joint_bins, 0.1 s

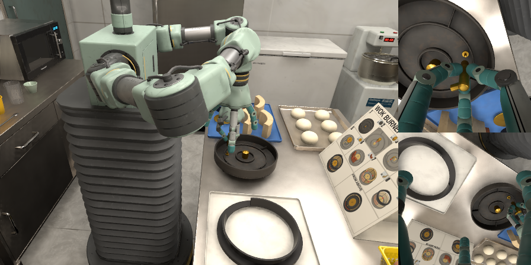R joints 109 54 -91 124 -112 118 121, 389 -244 280, 0 0 -100, 0 100 0, 142, tips 0 -82 147, 71 41 147, -71 41 147. L joints 100 9 -114 109 -109 78 -102, 404 -12 109, 0 0 -100, -100 -5 0, 9, tips 0 11 147, 10 -6 147, -12 -7 146. Torso joints 380. Base. Camera 334 -914 688, -5 85 -53, 100 7 3

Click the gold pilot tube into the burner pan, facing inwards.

128 128 128 128 128 128 128 255 128 128 128 128 128 128 128 128 128 125 127 126 126 125 126 129 0 128 128 128 128 128 128 128 128 128 128 128 128 128
